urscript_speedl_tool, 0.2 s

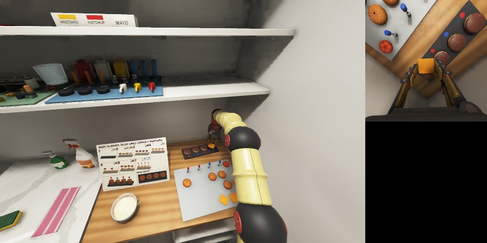R 239 714 704, 0 100 -1, -84 0 54, 46. Base. Camera 807, 0 57 82, 100 0 0

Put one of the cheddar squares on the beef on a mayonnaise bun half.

speedl(in_tool([-0.161, 0.023, 0.037, 0.00, 0.04, -0.25]), a=5)
rq_move(173)
set_base([0.000, 0.000, 0.00])
